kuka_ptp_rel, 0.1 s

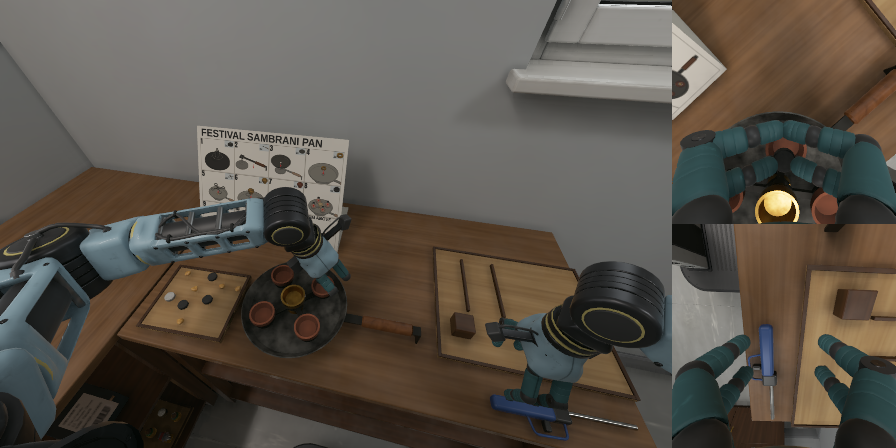R joints 53 75 -62 137 78 -91 57, 334 -247 105, 0 0 -100, 100 4 0, 66, tips 19 -41 132, 19 41 131, -19 41 131, -19 -41 131. L joints 66 48 -74 120 65 -78 118, 451 98 109, 25 -22 -94, -67 -74 0, 0, tips 19 5 109, 19 -7 109, -19 -13 108, -19 14 108. Torso joints 643. Base. Head 12 45. Camera 133 16 586, 69 15 -71, 21 -98 0

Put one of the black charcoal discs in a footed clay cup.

R: GRIP(65.8)
L: PTP_REL {A1 -0.49, A2 0.13, A3 -0.25, A4 0.00, A5 -0.55, A6 0.43, A7 -0.01}
L: GRIP(0.1)
